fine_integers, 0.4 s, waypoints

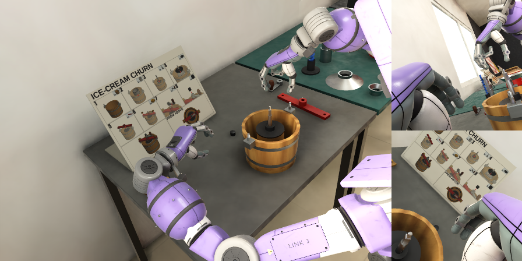R 541 -20 1009, 0 1 -100, 95 33 0, 54, tips 15 13 124, 24 81 125, 6 81 125, -10 40 66. L 579 251 942, 4 -74 -67, -36 61 -71, 37, tips 15 -21 124, 24 -72 125, 6 -72 125, -10 -40 66. Base. Camera -19 678 1557, 66 -44 -61, -64 -76 -14
54089,-1986,100857,-18189,-25528,-54,5381,1499,1251,12394,2391,8132,12502,649,8131,12461,-1027,4039,6566,57942,25075,94194,5236,-27183,12258,3676,1487,-2067,12422,2409,-7250,12497,633,-7236,12520,-993,-4011,6594,0,0,0

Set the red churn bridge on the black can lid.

57265,-13077,99706,-23959,-20342,8,5365,1508,1287,12395,2389,8150,12504,646,8141,12460,-1032,4119,6489,57935,25066,94199,5235,-27188,12250,3686,1474,-2050,12415,2402,-7237,12489,657,-7230,12523,-1008,-4006,6560,21,1,0
